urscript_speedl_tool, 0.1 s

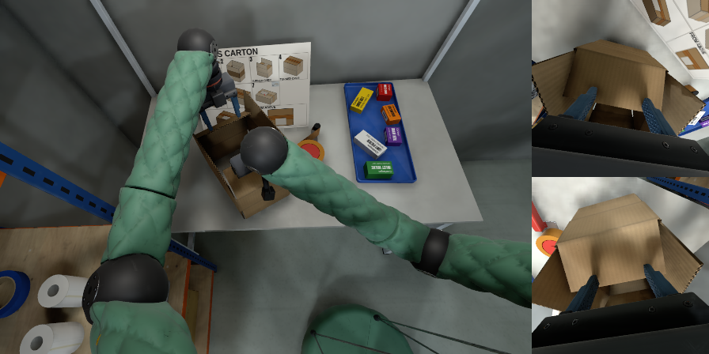R -74 591 335, -22 89 39, -87 0 -50, 79. L -158 589 481, 8 99 -14, 87 0 50, 80. Base. Camera 845, -5 90 44, 100 6 0

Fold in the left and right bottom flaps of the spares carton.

speedl(in_tool([-0.008, -0.001, 0.065, 0.00, 0.00, 0.00]), a=5) # right
rq_move(71) # right
speedl(in_tool([-0.030, 0.001, 0.067, 0.00, 0.00, 0.00]), a=5) # left
rq_move(70) # left
set_base([0.000, 0.000, 0.00])
